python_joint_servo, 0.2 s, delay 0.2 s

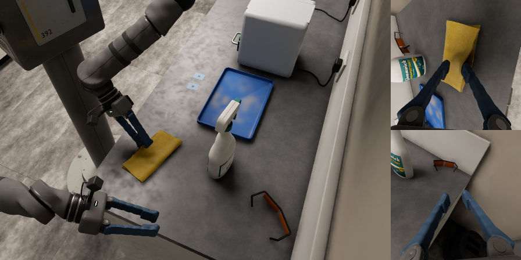R joints 58 53 -64 90 -102 26 -50, 728 -214 124, 72 58 -38, 69 -57 44, 30. L joints 99 2 -119 115 -161 100 7, 489 -39 43, 65 5 -76, -75 -6 -66, 30. Camera 974 -336 859, -39 44 -81, 74 67 1
right.servo_j([1.006, 0.918, -1.125, 1.570, -1.774, 0.449, -0.867])
right.gripper.move(0.030)
left.servo_j([1.724, 0.038, -2.075, 2.011, -2.813, 1.747, 0.129])
left.gripper.move(0.030)

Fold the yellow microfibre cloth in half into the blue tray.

right.servo_j([1.007, 0.918, -1.125, 1.570, -1.776, 0.449, -0.867])
left.servo_j([1.788, 0.110, -1.903, 1.899, -2.370, 1.725, 0.065])
left.gripper.move(0.036)
